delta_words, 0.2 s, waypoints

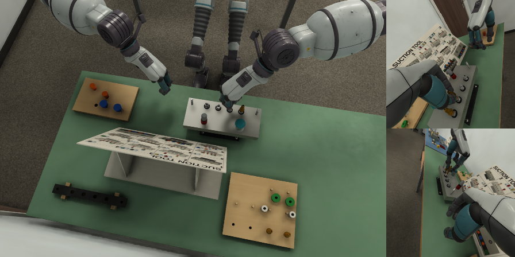R -157 872 515, 0 100 0, 73 0 -68, 32, tips 21 32 153, 34 84 155, 9 85 154. L 104 839 416, -4 100 -4, 83 5 56, 0, tips 23 -44 153, 24 -71 155, 9 -56 78. Base. Camera 1772, -3 93 36, 100 3 0

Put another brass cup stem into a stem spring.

R right 1 up 1 tipaway 0 open 1t500500499i500500500 L down 3 tipaway 1 tipright 1 open 1t502491498i502508497m500501500 B500500500
